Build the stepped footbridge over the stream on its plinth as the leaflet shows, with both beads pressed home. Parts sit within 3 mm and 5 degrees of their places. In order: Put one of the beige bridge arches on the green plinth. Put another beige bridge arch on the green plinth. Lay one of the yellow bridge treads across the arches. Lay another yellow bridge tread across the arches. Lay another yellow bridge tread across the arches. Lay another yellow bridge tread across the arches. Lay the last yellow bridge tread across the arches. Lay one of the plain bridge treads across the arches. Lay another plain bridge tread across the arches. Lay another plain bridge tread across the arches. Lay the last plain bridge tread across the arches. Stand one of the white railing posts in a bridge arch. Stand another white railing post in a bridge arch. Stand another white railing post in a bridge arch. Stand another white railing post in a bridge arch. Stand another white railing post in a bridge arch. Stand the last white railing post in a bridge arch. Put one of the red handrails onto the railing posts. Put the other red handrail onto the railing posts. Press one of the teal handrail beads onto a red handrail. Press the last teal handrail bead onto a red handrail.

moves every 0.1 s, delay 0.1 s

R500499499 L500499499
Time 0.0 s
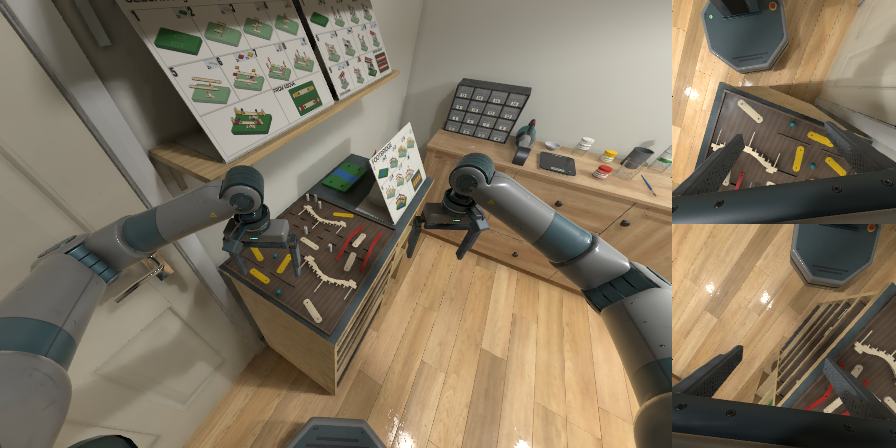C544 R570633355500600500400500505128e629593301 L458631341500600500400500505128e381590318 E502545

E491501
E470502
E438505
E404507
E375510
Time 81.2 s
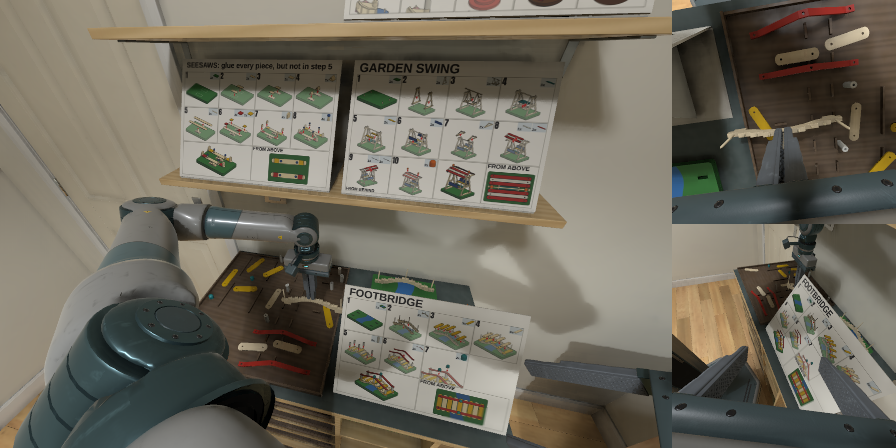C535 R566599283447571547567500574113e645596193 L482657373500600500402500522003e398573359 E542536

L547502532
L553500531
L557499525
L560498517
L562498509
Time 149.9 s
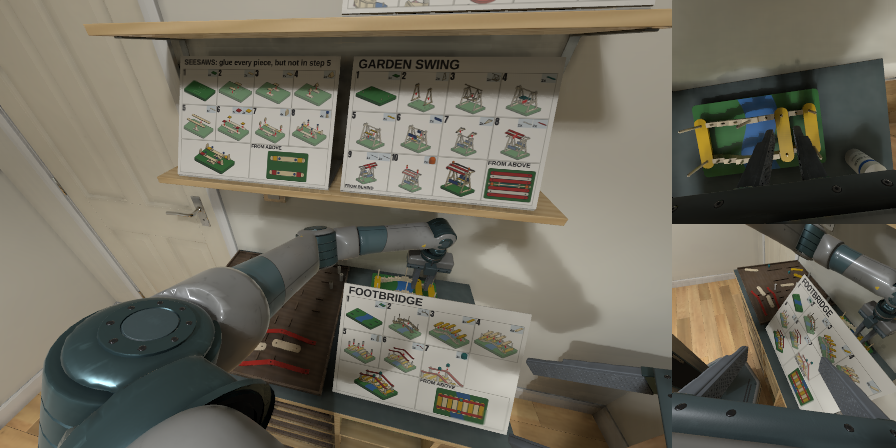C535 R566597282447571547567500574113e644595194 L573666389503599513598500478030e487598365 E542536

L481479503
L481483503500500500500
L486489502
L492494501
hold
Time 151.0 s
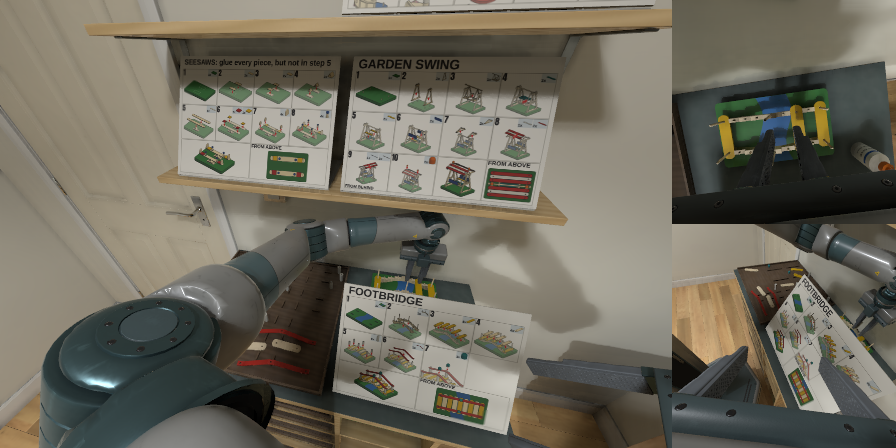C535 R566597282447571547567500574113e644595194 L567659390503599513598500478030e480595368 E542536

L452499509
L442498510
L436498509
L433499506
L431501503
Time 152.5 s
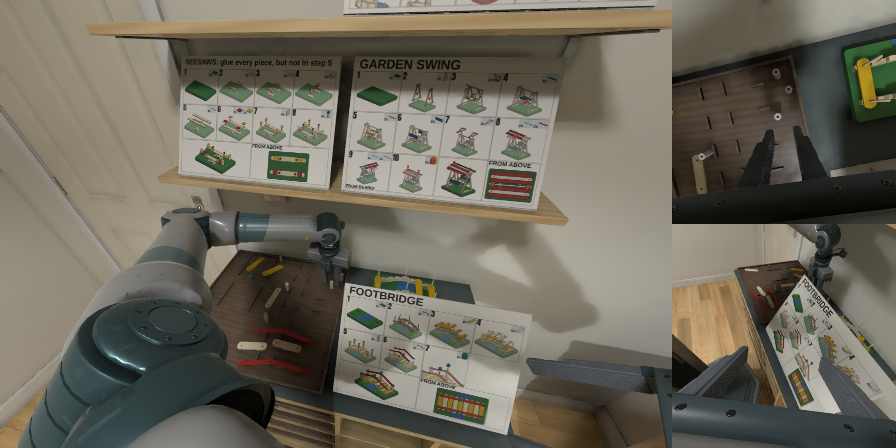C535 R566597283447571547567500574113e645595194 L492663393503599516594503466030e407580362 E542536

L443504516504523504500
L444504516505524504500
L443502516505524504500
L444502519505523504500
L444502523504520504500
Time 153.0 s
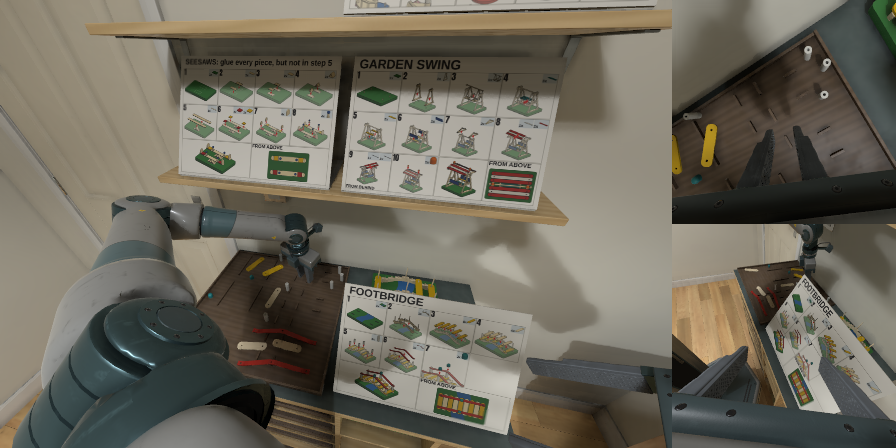C535 R566597283447571547567500574113e645595194 L469665400503598521578510438030e392567355 E542536

L444504528504517503500
L447506533503511502500
L451508535
L459507533
L466506527
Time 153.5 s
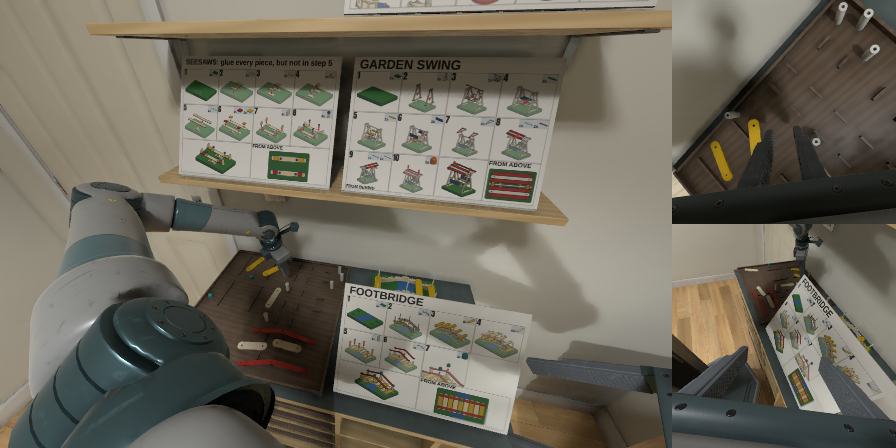C535 R566597283447571547567500574113e645595194 L450667412504597524565515425030e386561352 E542536

L475506520
L483507515
L490505509
L496503504
hold
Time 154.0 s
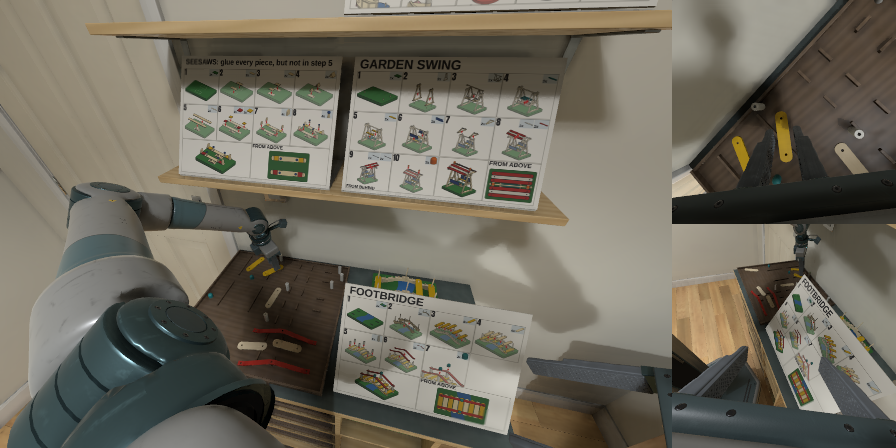C535 R566597283447571547567500574113e645595194 L440671420504597524565515425030e386561351 E542536

hold
hold
L500498498500501500500
hold
L499502498
L499507498
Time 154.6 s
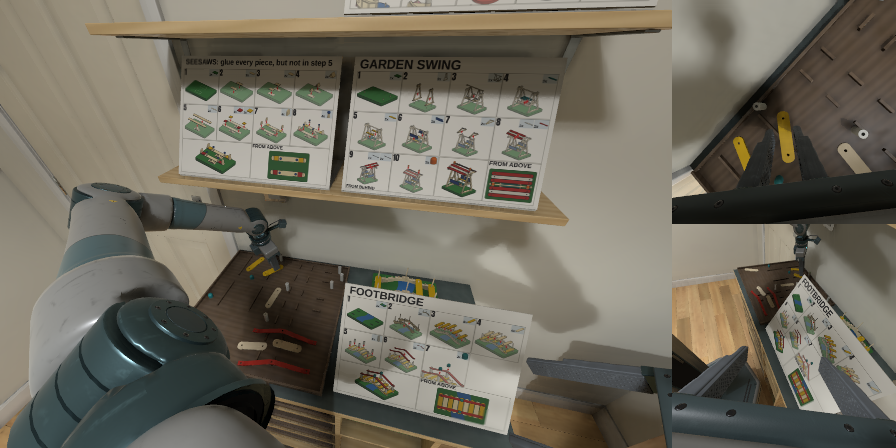C535 R566597283447571547567500574113e645595194 L439671421504597524564516425030e386561351 E542536

L498511498
L498512498
L498510499
L499508499
L499505499
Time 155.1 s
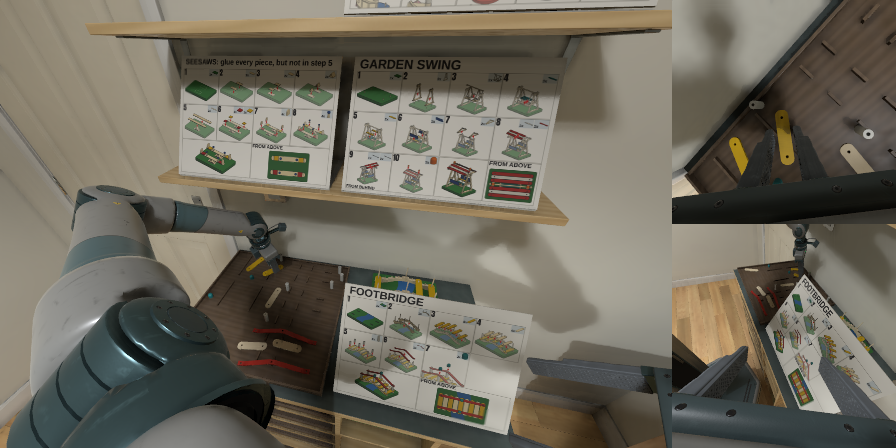C535 R566597283447571547567500574113e645595194 L438676421505597524564515425030e387564352 E542536

L499504499
hold
hold
hold
hold
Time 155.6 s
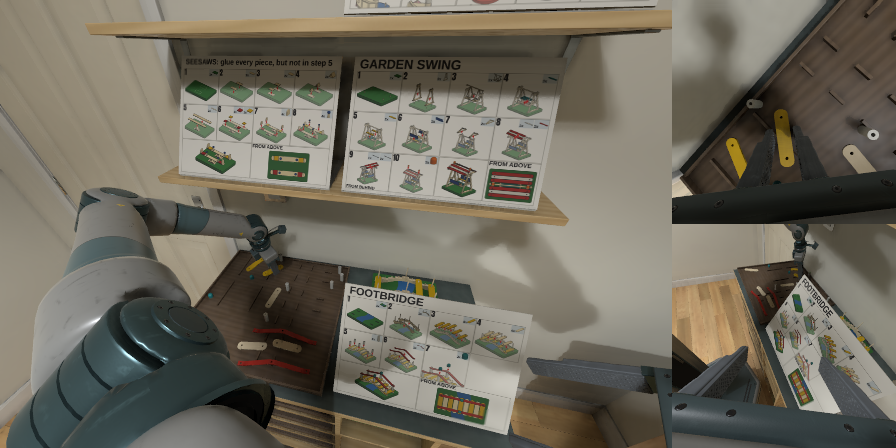C535 R566597283447571547567500574113e645595194 L438677421505597524564516425030e388564352 E542536

hold
hold
L501498498
hold
L501498498
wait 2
L500498499500500500494
hold
L500498499500500500494
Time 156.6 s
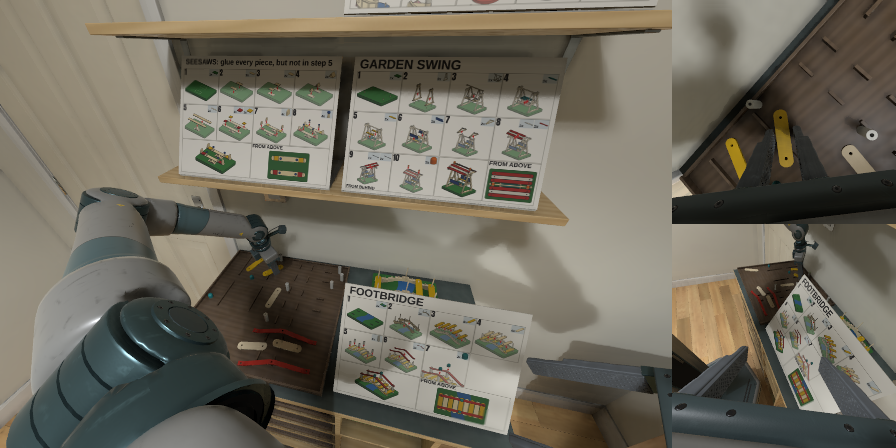C535 R566597283447571547567500574113e645595194 L438677420505597524564516425025e388564352 E542536

hold
L501499499500500500494
hold
hold
hold
L500489497
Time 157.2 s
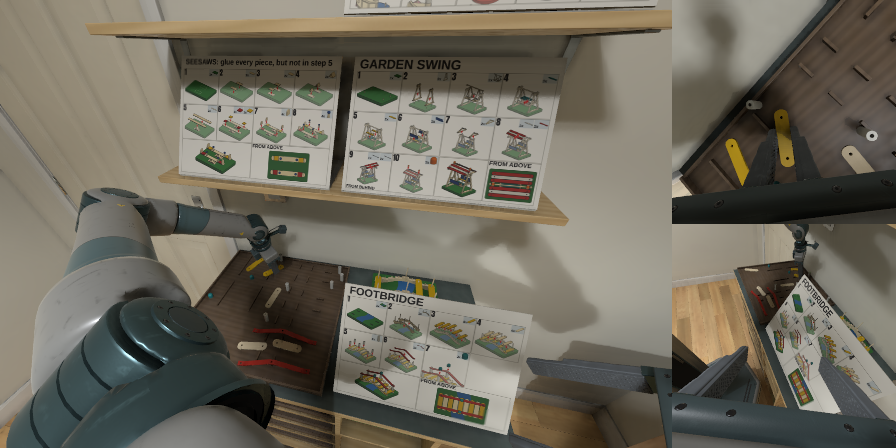C535 R566597283447571547567500574113e645595194 L439677421505597524564515425021e388564352 E542536

L503479494
L513470488
L526469480
L540473472
L550477468500498500500
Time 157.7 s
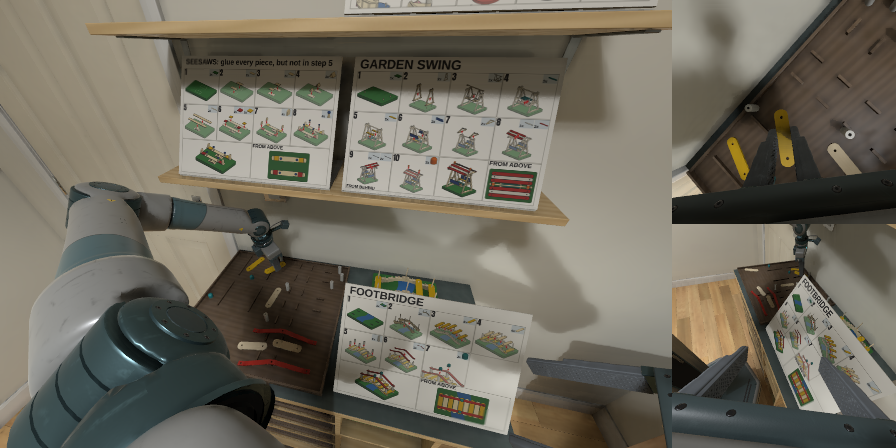C535 R566597283447571547567500574113e645595194 L444669417505597524564516425021e386561351 E542536

L557482470500493498500
L562485475500487496500e519519514
L564488481501481493500
L565490486501478492500
L565492487501477492500
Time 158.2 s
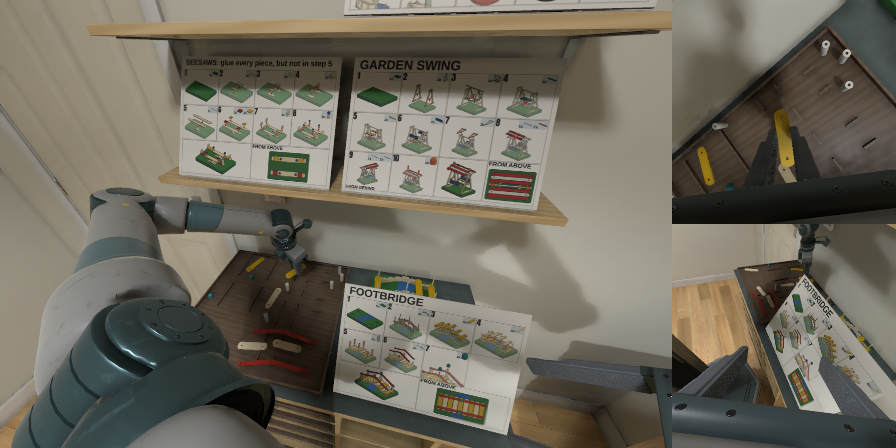C535 R566598283447571547567500574113e645595194 L467663407505597525575513435021e391565355 E542536

L565493488501477492500
L565493488501476492500
L565492488501476492500
L567491489501479493500
L569491489501483494500e556532518
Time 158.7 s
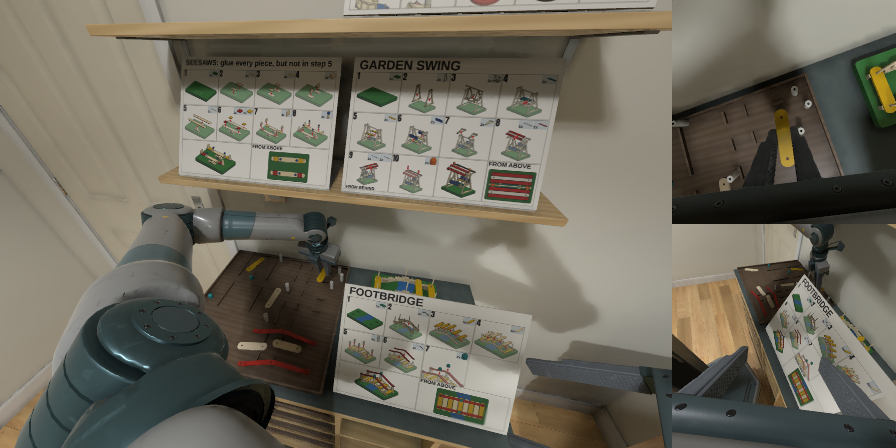C535 R566598283447571547567500574113e645595194 L493661402507596528593503463021e405579362 E542536

L570492491501489496500
L570492493
L570493494
L570493492
L569495490
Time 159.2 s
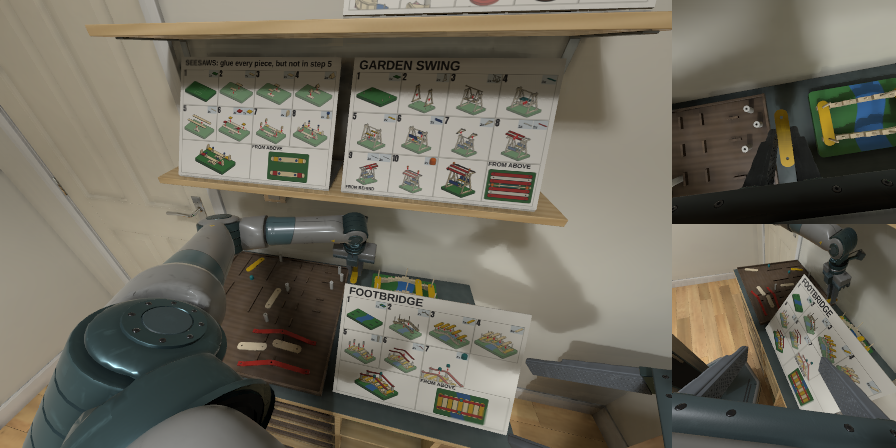C535 R566598283447571547567500574113e645595194 L521658399508595529597500475021e428591368 E542536

L568497487
L561499487
L552501488
L537506491
L524511494
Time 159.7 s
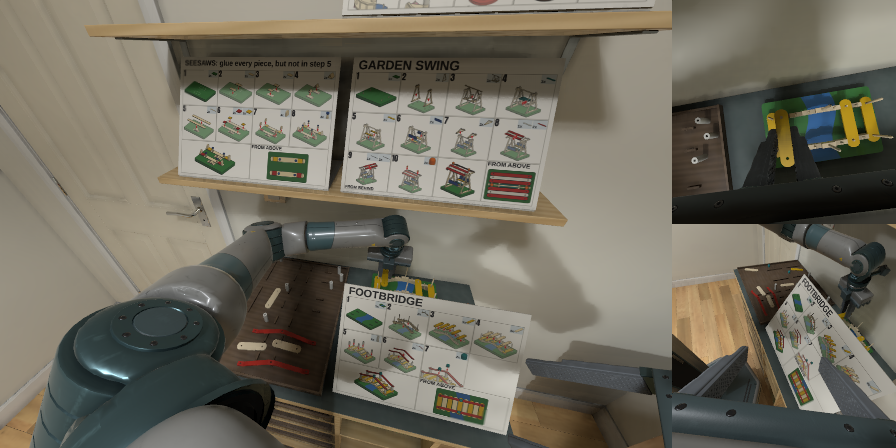C535 R566598283447571547567500574113e644595194 L547658394508595529597500475021e457598369 E542536

L512514497
L506515498
L502513499
L501511499
hold
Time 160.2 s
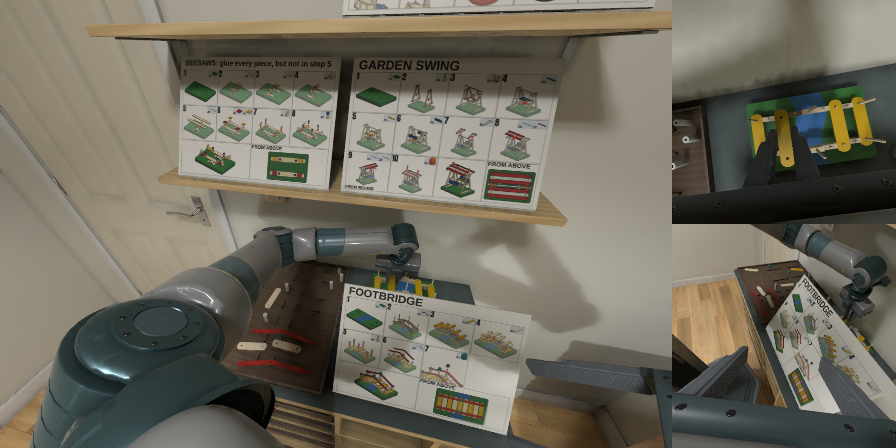C535 R566598282447571547567500574113e644595194 L550664394508595530597500475021e460600368 E542536

hold
L500500499
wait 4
L499499499
hold
hold
L499500501500499500500
L499500502
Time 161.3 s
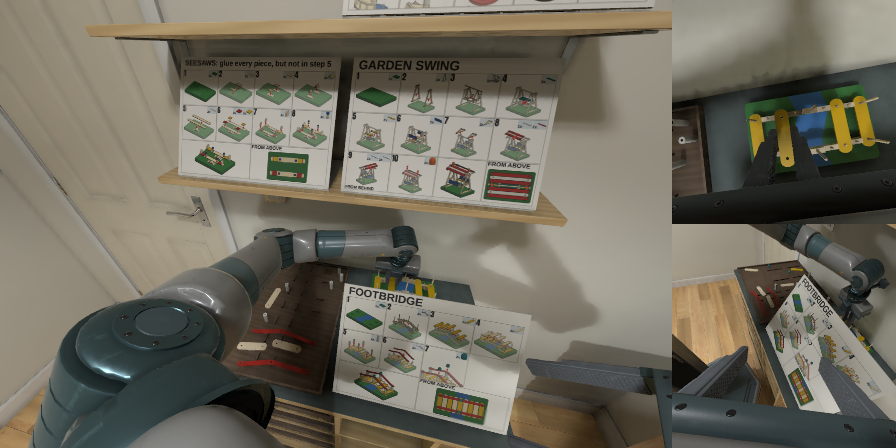C535 R566598282447571547567500574113e644595194 L550665394508595530597500475021e460601368 E542536

L499501502
L499500502
L499500501
hold
hold
hold
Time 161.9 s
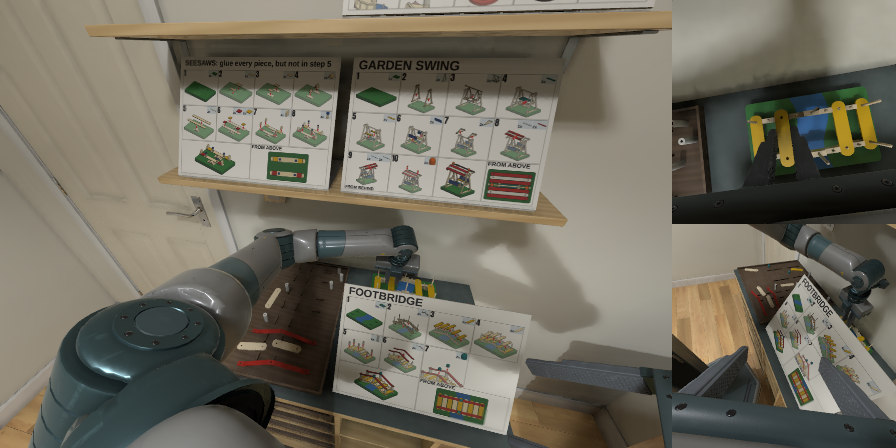C535 R566598282447571547567500574113e644595194 L550666395508595530597500476021e460601368 E542536

hold
L499500499
hold
L499501499
hold
L499501500
L499501500
L500502500
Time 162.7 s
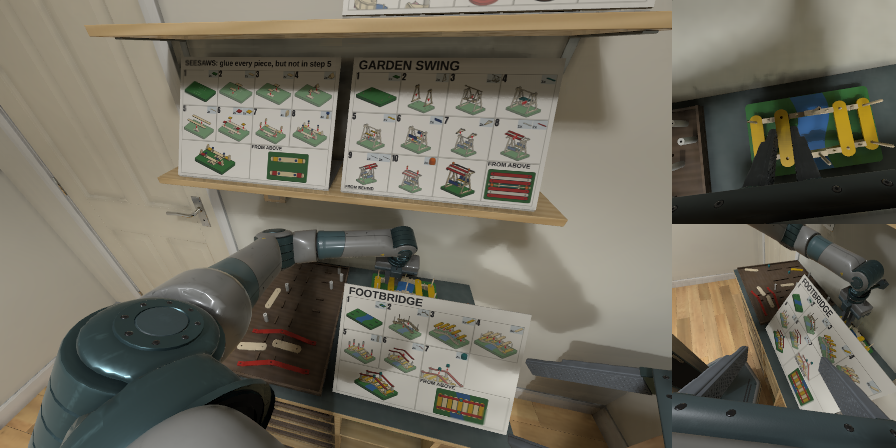C535 R566598282447571547567500574113e644595194 L550666395508595530597500476021e460602367 E542536

hold
L500503499
L500502499e503498501
L499502499
L499501500
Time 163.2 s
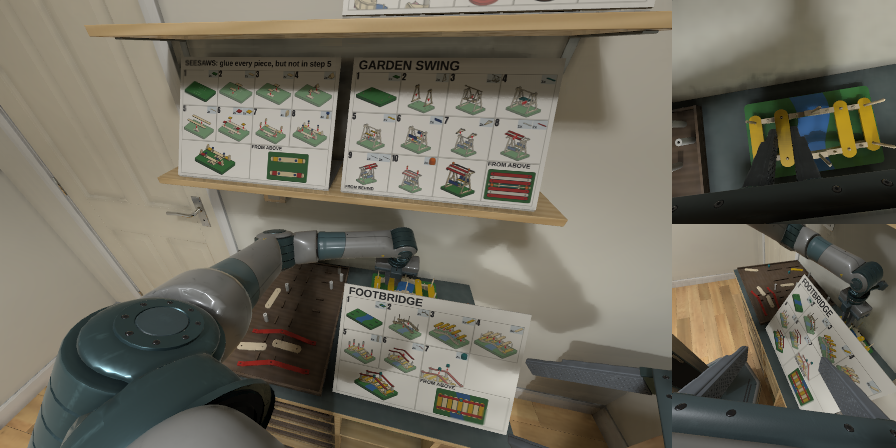C535 R566598282447571547567500574113e644595194 L550668395508595530597500476021e460602367 E542536

hold
hold
hold
L499499499500500500514
L499499499500500500509
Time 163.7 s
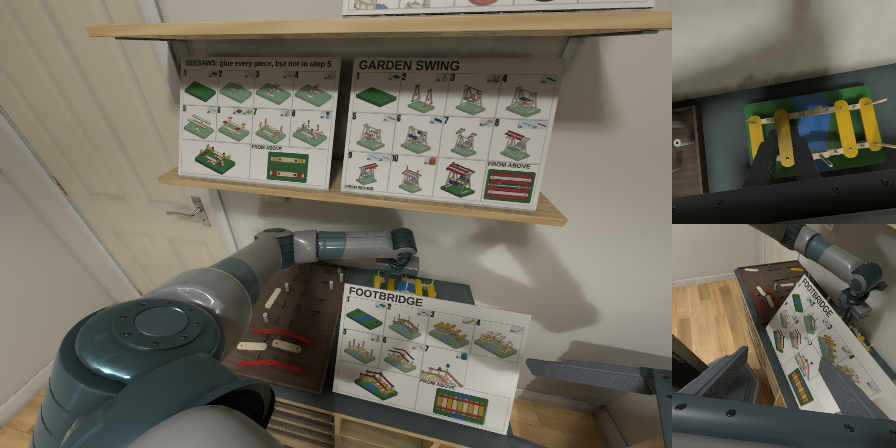C535 R566598282447571547567500574113e644595194 L550668395508595530597500476021e460601368 E542536

hold
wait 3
L500498499
L500492499
L500485499
L497476500
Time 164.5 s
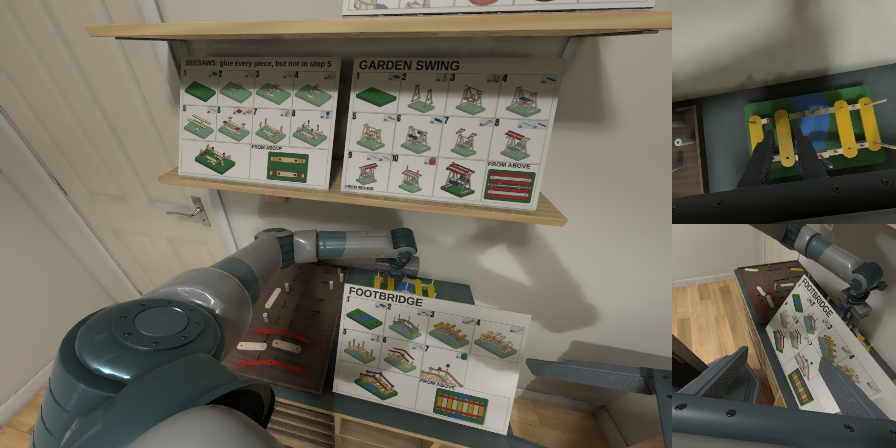C535 R566598282447571547567500574113e644595194 L550667395508595529597500476030e460601368 E542536

L492472501
L486474502
L483479502
L486487502
hold
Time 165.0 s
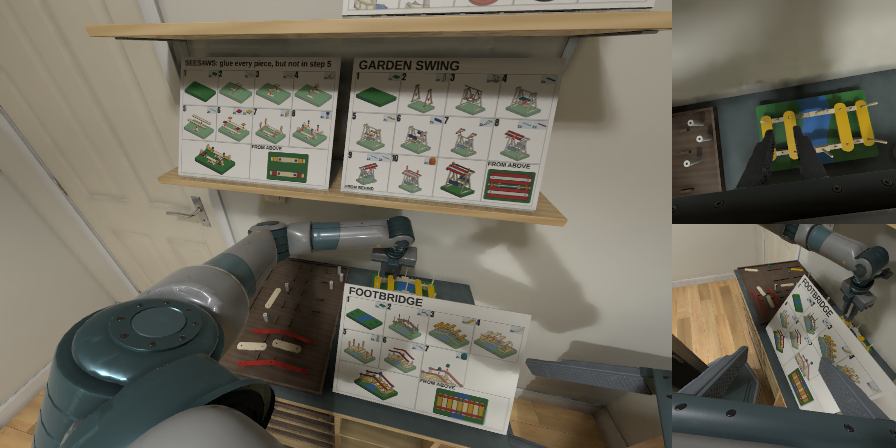C535 R566598282447571547567500574113e644595194 L546658396508595530597500476030e457597370 E542536

hold
hold
hold
L490499499
L480500500
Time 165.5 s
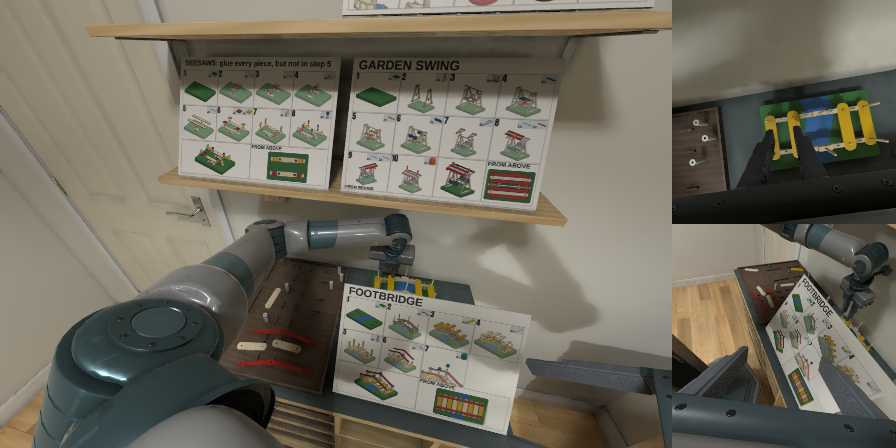C535 R566598283447571547567500574113e644595194 L545657396508595529597500476030e455596370 E542536

L465501502
L454502504
L445503504
L439504503
L437505502
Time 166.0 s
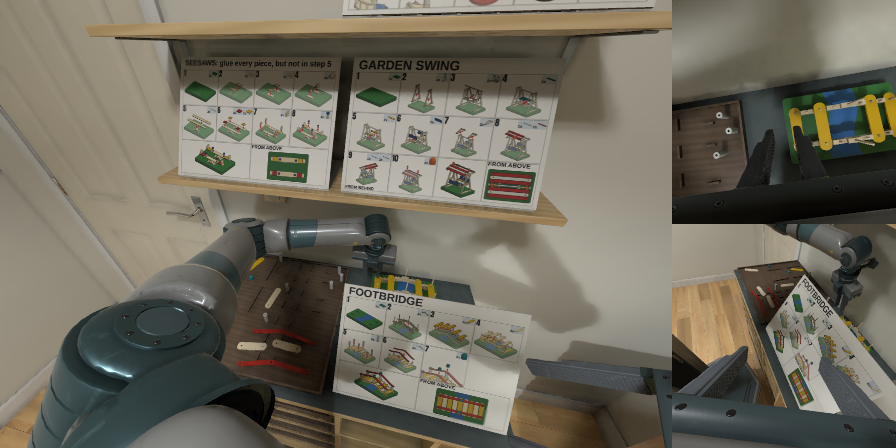C535 R566598282447571547567500574113e644595194 L530658397508595530597500476030e442595370 E542536

L436507501
L436508500
L435507500
L434506502500503500500
L434505505501506500500
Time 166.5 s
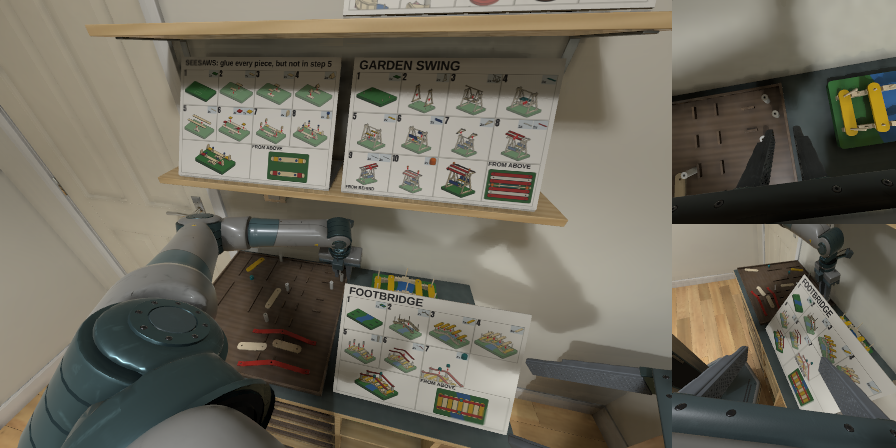C535 R566598283447571547567500574113e645596194 L504661398508595530597499476030e418588365 E542536

L434505508502510500500
L436504511502513499500
L436503512503515499500
L437503514503516499500
L437504515503516499500
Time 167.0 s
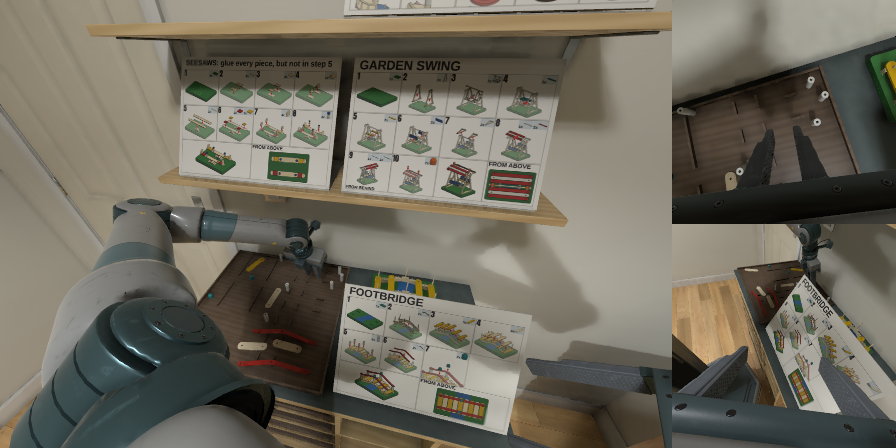C535 R566598283447571547567500574113e645596194 L476664403514594531591500459030e392569355 E542536

L438504516503515499500
L439504518503513499500
L440504521502510499500
L441504525
L442504528
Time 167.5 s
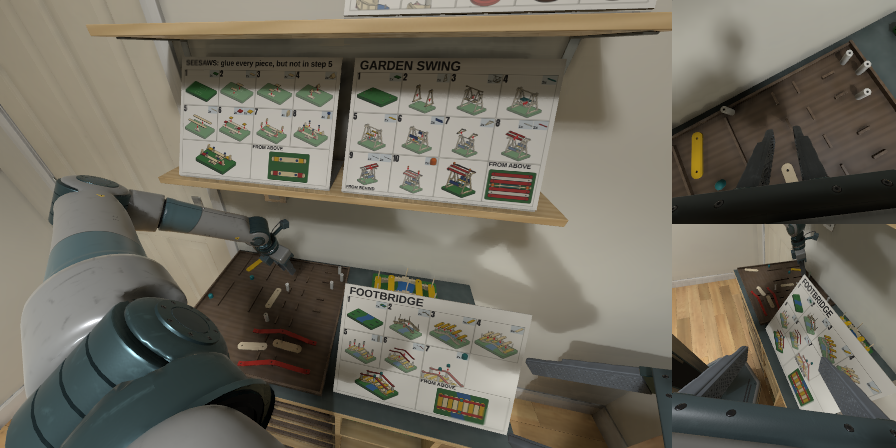C535 R566598283447571547567500574113e645596194 L454666410520593530583500445030e384556349 E542536

L443505531501501500500
L444506532
L445507532
L449506530
L456505526
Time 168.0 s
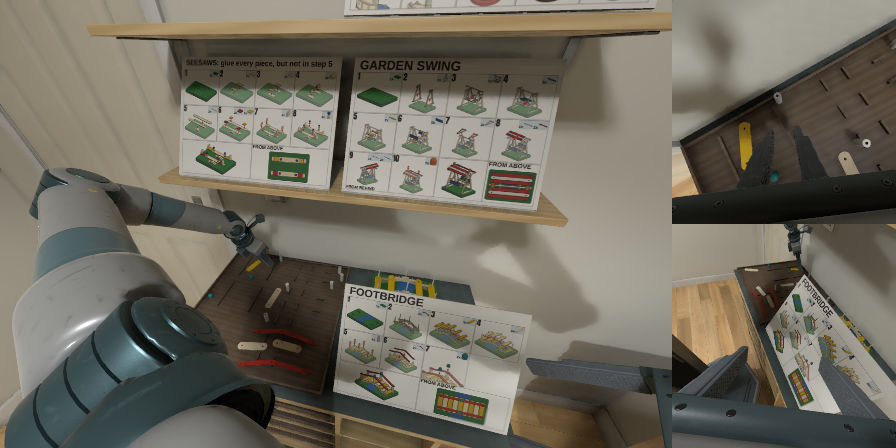C535 R566598283447571547567500574113e645596194 L430670425521593530582500443030e382553347 E542536

L463505520
L471505514
L478505510
L486503505
hold
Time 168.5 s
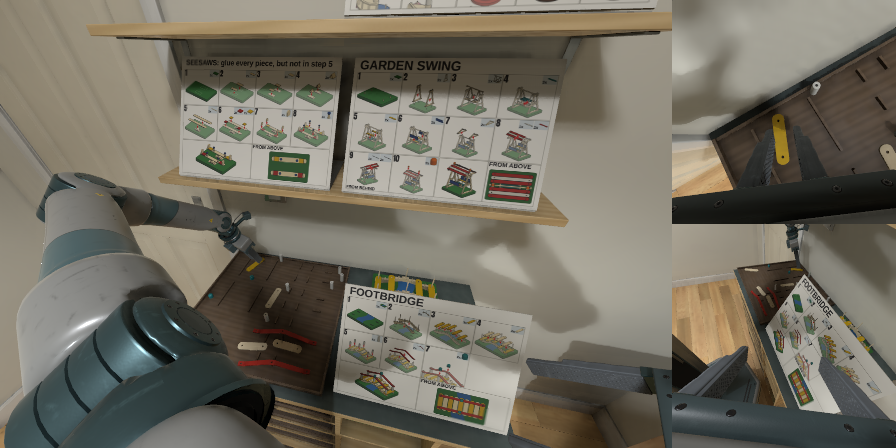C535 R566598283447571547567500574113e645596193 L418672431521593531582500443030e382555348 E542536

hold
hold
hold
L500504500
L500509501
L500513501
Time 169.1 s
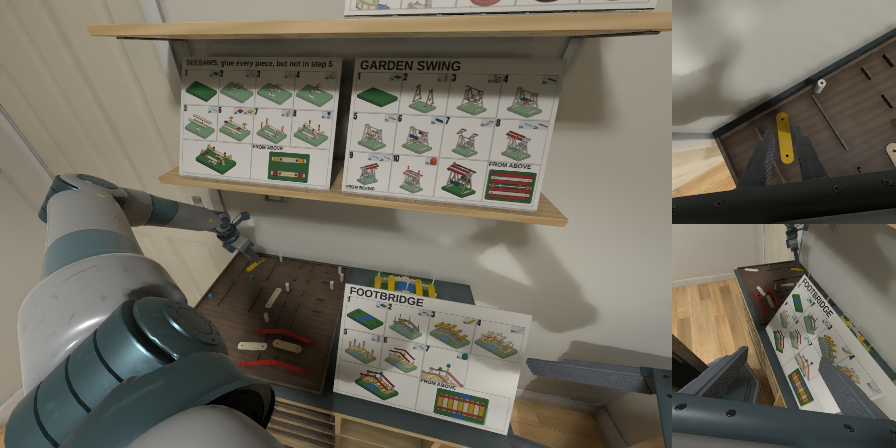C535 R566598283447571547567500574113e645596194 L417673432521593531582500443030e382555348 E542536

L499512501
L499510500
L499507499
L500505499
hold
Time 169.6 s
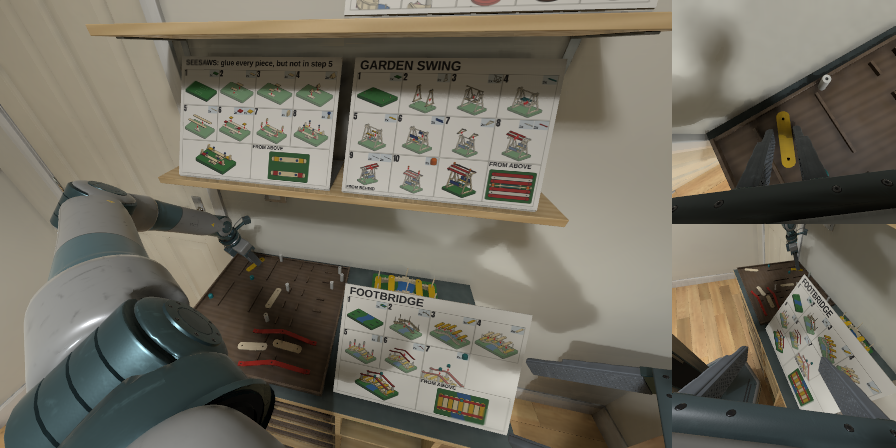C535 R566598283447571547567500574113e645596193 L417678432521593531582500443030e384560349 E542536

L500501499
hold
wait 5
L501498498
hold
hold
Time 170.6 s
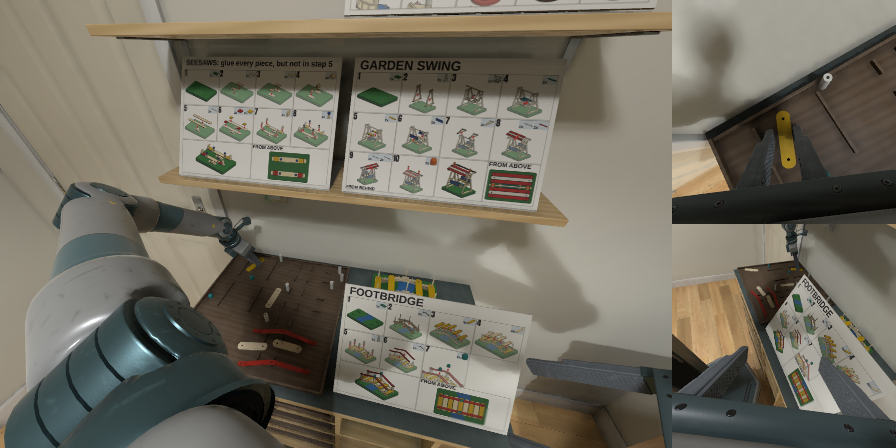C535 R566598283447571547567500574113e645596194 L417679432521593531582500443030e384560349 E542536

hold
hold
L501499499500500500494
hold
L501499499500500500494
hold
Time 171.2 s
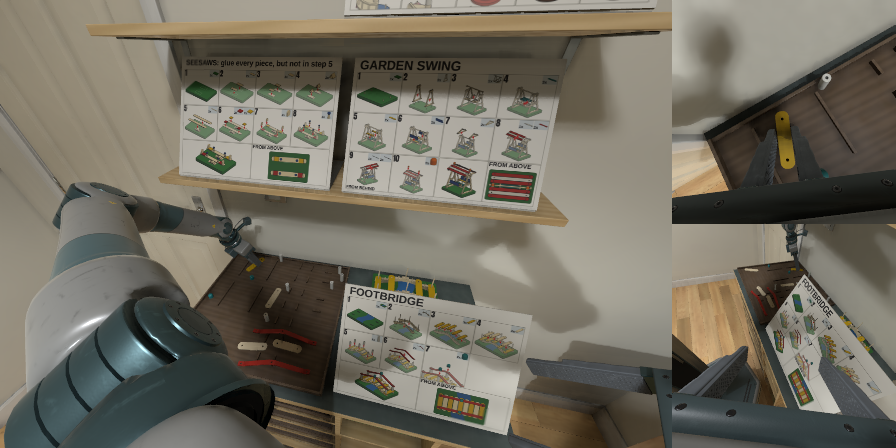C535 R566598283447571547567500574113e645596194 L417679432521593531582500443021e384560349 E542536

L500498498501500500494
hold
hold
hold
L500499499
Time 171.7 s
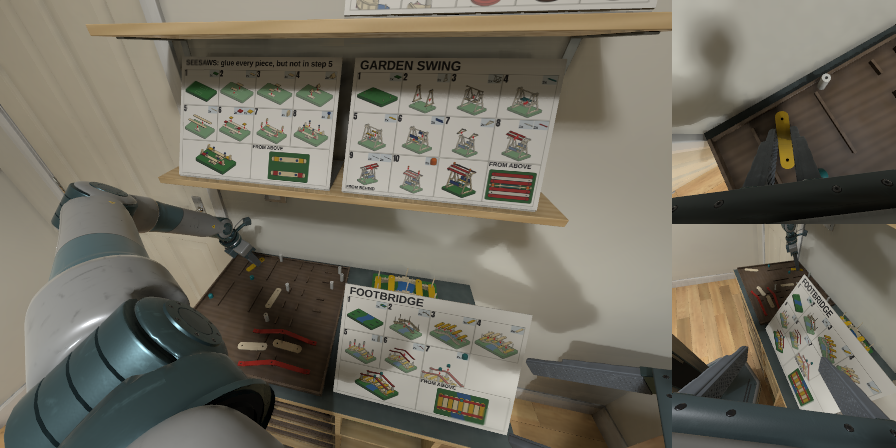C535 R566598283447571547567500574113e645596194 L417679432521593531582500443021e384560349 E542536

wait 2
L500490499
L502480497
L512472490
L524469481
L537474471
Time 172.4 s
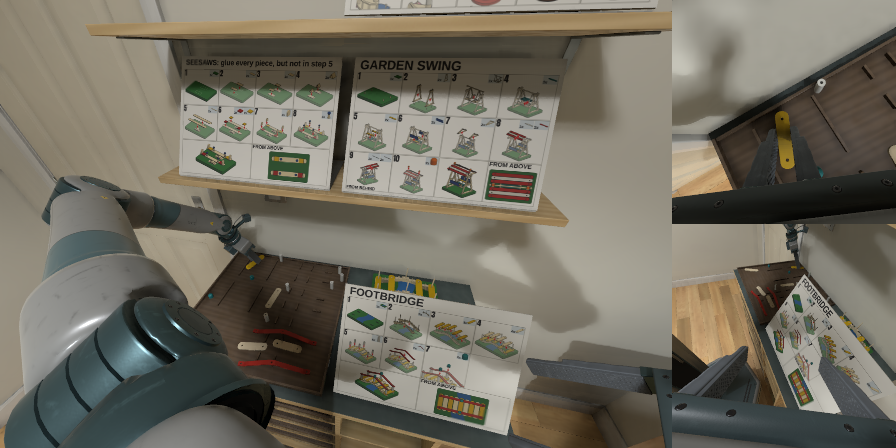C535 R566598283447571547567500574113e645596193 L419673431521593532582501443021e383557348 E542536

L545479465
L551485463499500499500
L555488464499498499500
L558489468499495499500
L561489473500493499500
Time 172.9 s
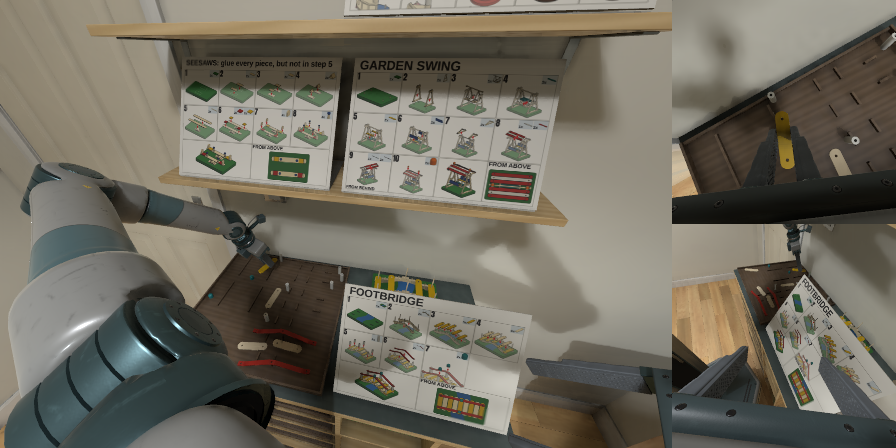C535 R566598283447571547567500574113e645596194 L438666418521593531583500444021e381549346 E542536

L563490477500490500500
L565491481500489500500
L565492482500488500500
L565492482500488500500e526541520
L565492482501487500500
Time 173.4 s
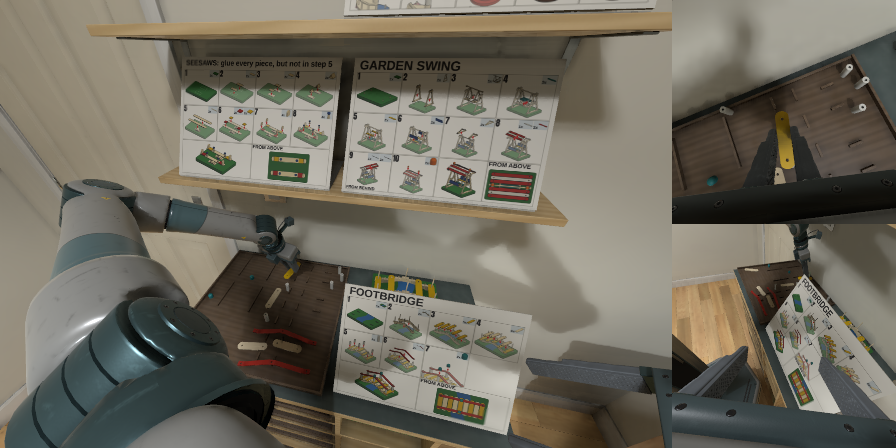C535 R566598283447571547567500574113e645596194 L463663409516593533590500456021e385559350 E542536

L566492483501487500500
L566491482500488500500
L565492482500488500500
L564490483500490500500
L564488486500492500500
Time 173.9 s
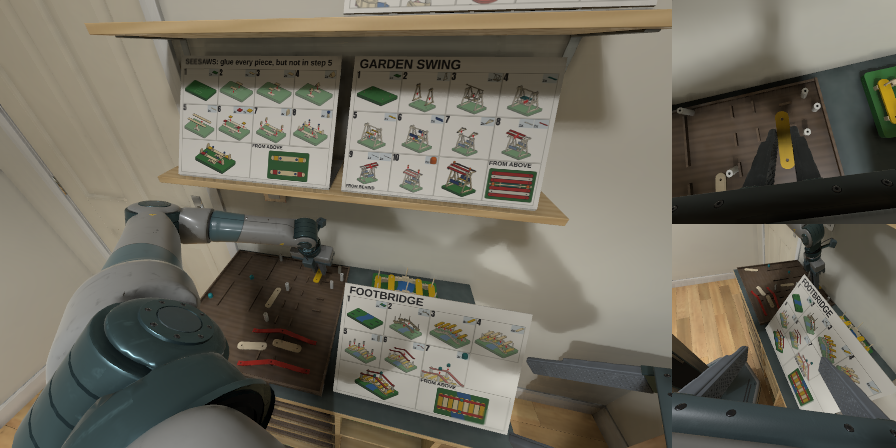C535 R566597283447571547567500574113e645595194 L491660401510593536596500474021e403579361 E542536

L565486489
L566485492
L567484493
L567484493501500500500e568519515
L567484494
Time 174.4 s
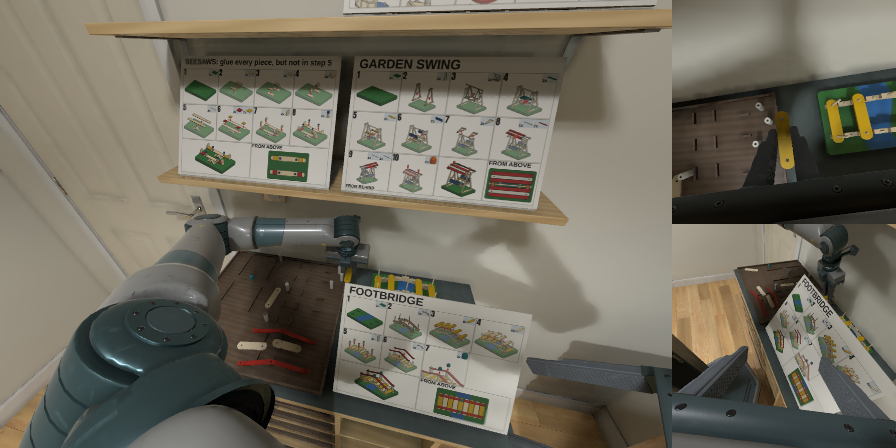C535 R566597283447571547567500574113e645595194 L518654398508593536597500478021e428591367 E542536

L566485494
L566486494
L565487494
L561490493
L554492492
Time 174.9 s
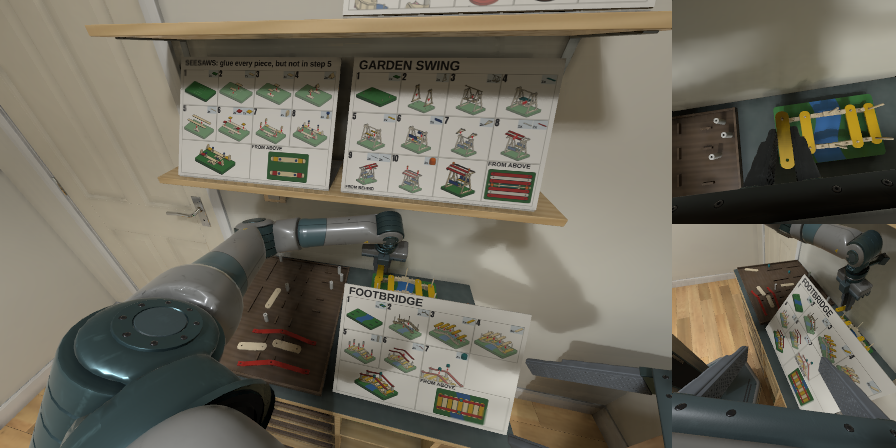C535 R566598283447571547567500574113e644595194 L544650396508593536598500478021e454596370 E542536

L545495491
L536497492
L527498493
L521499494
L515500495
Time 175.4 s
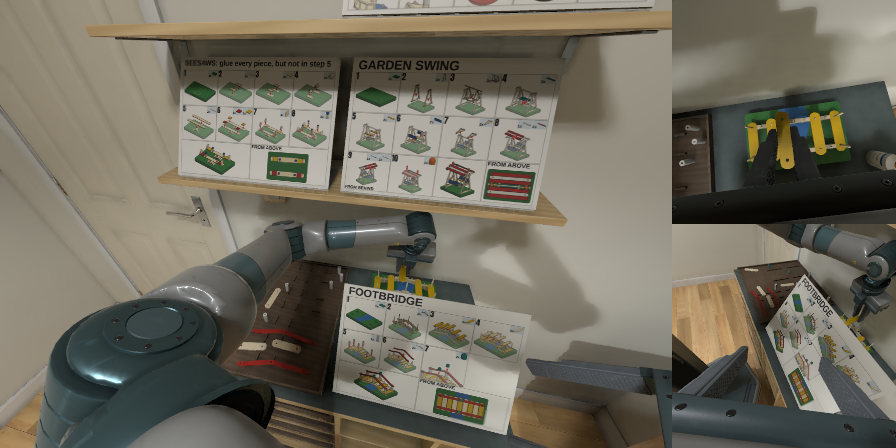C535 R566598282447571547567500574113e644595194 L558649393508593536597500478021e467597369 E542536

L512500496
L507500497
hold
hold
hold
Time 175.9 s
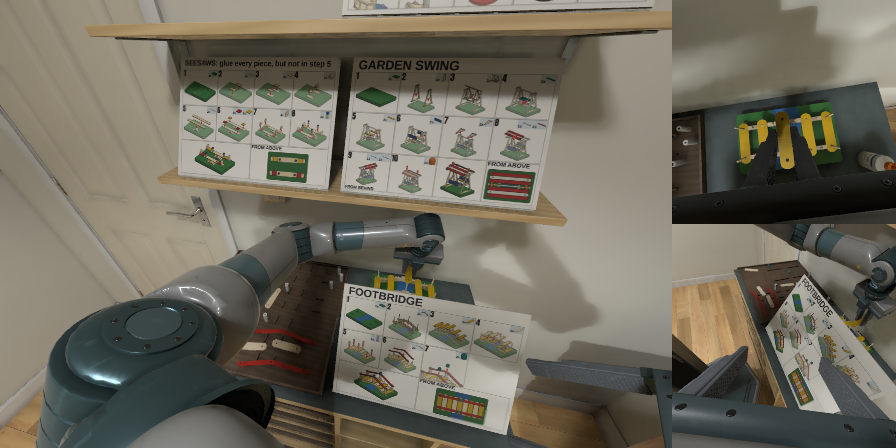C535 R566598282447571547567500574113e644595194 L562649392508593536597500478021e472597369 E542536

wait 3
L499499500
hold
hold
L499500500
L499502501500499500500
L499503501
L499503501
hold
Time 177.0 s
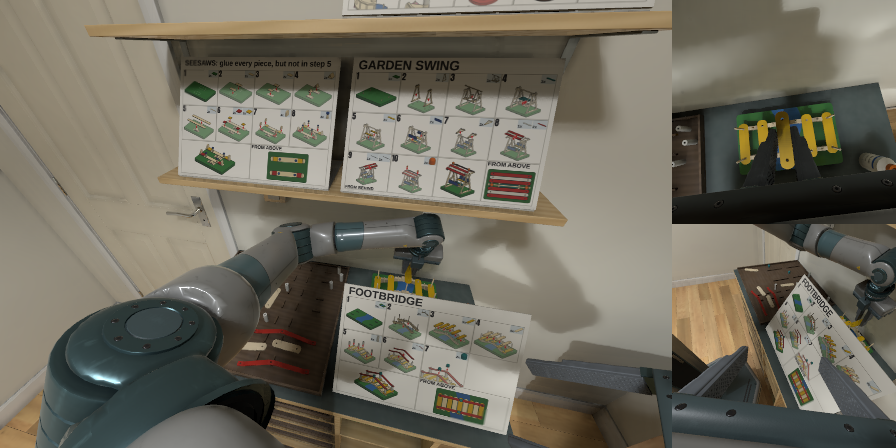C535 R566598282447571547567500574113e644595194 L562650393508593536598500478021e472598368 E542536

hold
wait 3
L499499498
hold
hold
L499500498
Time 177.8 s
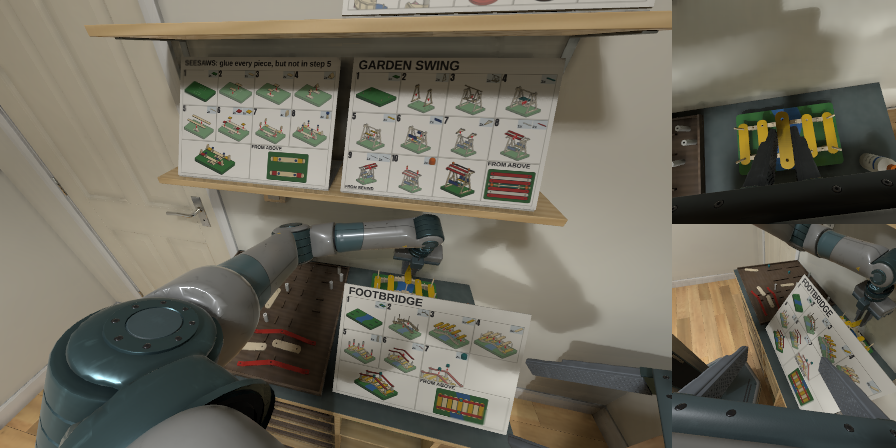C535 R566598282447571547567500574113e644595194 L562651393508593536598500478021e472598368 E542536

hold
hold
L499501499
hold
L499502499
hold
